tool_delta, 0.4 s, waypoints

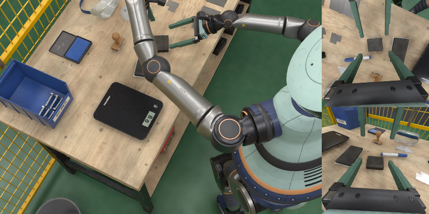R -30 1326 899, -91 41 0, -1 0 100, 80. L -104 1271 899, 21 98 0, 0 0 -100, 80. Camera 1391, -5 91 41, 100 6 0

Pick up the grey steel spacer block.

R475503544499500500500 L500500500
